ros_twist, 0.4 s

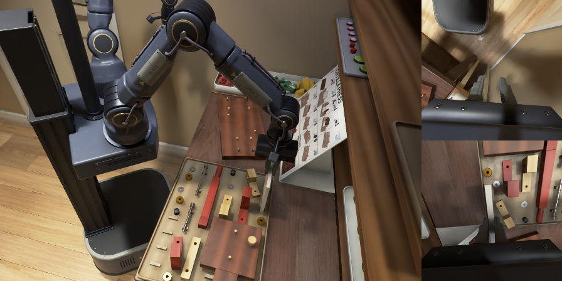R 422 -484 904, 0 0 -100, -80 61 0, 9. L 361 298 937, 0 -1 -100, 0 100 -1, 30. Base. Camera 1 -945 1601, 30 65 -70, 92 -39 3

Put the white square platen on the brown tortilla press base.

right_twist: {linear: {x: 0.001, y: 0.000, z: 0.048}, angular: {x: 0.00, y: 0.00, z: 0.00}}
right_gripper: {position: 0.000}
left_twist: {linear: {x: 0.000, y: 0.000, z: 0.000}, angular: {x: 0.00, y: 0.00, z: 0.00}}
left_gripper: {position: 0.030}
cmd_vel: {linear: {x: 0.000, y: 0.000}, angular: {z: 0.000}}
